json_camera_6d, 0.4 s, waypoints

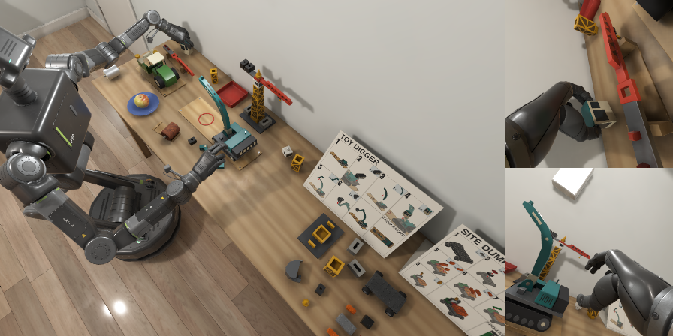R -124 -57 1132, 55 -32 77, 40 -71 -58, 54, tips 15 12 124, 24 82 126, 6 81 126, -10 40 66, -21 39 59. L -375 -690 1626, 22 4 97, -89 -40 22, 51, tips 15 -12 125, 24 -77 126, 6 -78 126, -10 -40 66, -21 -39 59. Base. Camera 1138, 0 -49 -87
{"right": {"position": [-0.124, -0.057, 1.132], "rotation": [-0.732, -0.632, 0.257, 0.405, -0.705, -0.582], "gripper": 0.054, "thumb": [0.015, 0.012, 0.124], "index": [0.024, 0.082, 0.126], "middle": [0.006, 0.081, 0.126], "ring": [-0.010, 0.040, 0.066], "little": [-0.021, 0.039, 0.059]}, "left": {"position": [-0.375, -0.690, 1.626], "rotation": [-0.399, 0.916, 0.051, -0.889, -0.400, 0.223], "gripper": 0.051, "thumb": [0.015, -0.012, 0.125], "index": [0.024, -0.077, 0.126], "middle": [0.006, -0.078, 0.126], "ring": [-0.010, -0.040, 0.066], "little": [-0.021, -0.039, 0.059]}, "base": [0.000, 0.000, 0.000]}

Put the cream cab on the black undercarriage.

{"right": {"position": [-0.104, -0.041, 1.123], "rotation": [-0.727, -0.600, 0.335, 0.347, -0.742, -0.574], "gripper": 0.054, "thumb": [0.015, 0.012, 0.124], "index": [0.024, 0.082, 0.126], "middle": [0.006, 0.081, 0.126], "ring": [-0.010, 0.040, 0.066], "little": [-0.021, 0.039, 0.059]}, "left": {"position": [-0.379, -0.679, 1.549], "rotation": [-0.406, 0.912, 0.054, -0.885, -0.407, 0.226], "gripper": 0.034, "thumb": [0.016, -0.035, 0.121], "index": [0.023, -0.067, 0.124], "middle": [0.006, -0.066, 0.123], "ring": [-0.010, -0.040, 0.062], "little": [-0.020, -0.039, 0.056]}, "base": [0.000, 0.000, 0.000]}
